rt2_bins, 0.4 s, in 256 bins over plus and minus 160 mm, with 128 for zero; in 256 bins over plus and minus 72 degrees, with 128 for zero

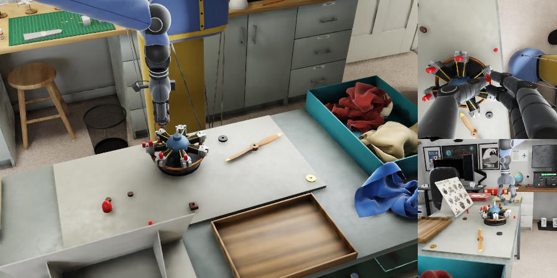R 617 -250 144, -5 -1 -100, -98 21 5, 1, tips 0 -13 176, 15 14 179, -15 8 176. Base. Camera 1808 -507 1014, -74 26 -62, 34 94 -1

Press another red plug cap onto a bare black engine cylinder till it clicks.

0 127 129 122 128 128 128 255 128 128 128 128 128 128 128 128 128 128 128 128
